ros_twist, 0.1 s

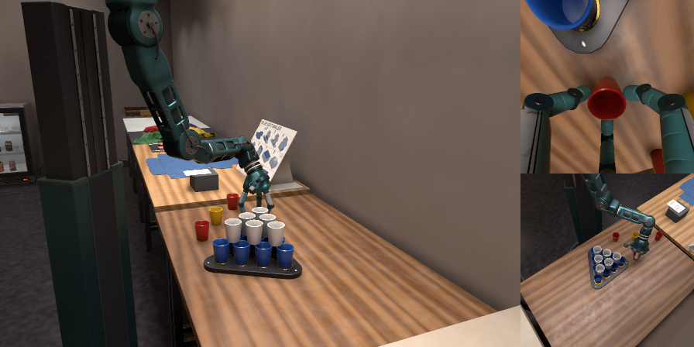R 316 318 839, 0 0 -100, -90 43 0, 48, tips 0 -33 152, 28 16 153, -27 16 153. Base. Camera 621 -944 1352, -22 94 -27, 97 23 1

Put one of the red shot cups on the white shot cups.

twist: {linear: {x: 0.000, y: 0.000, z: 0.000}, angular: {x: 0.00, y: 0.00, z: 0.00}}
gripper: {position: 0.031}
thumb: {thumb_x: 0.000, thumb_y: 0.050, thumb_z: -0.010}
index: {index_x: -0.052, index_y: -0.037, index_z: -0.020}
middle: {middle_x: 0.064, middle_y: -0.038, middle_z: -0.010}
cmd_vel: {linear: {x: 0.000, y: 0.000}, angular: {z: 0.00}}
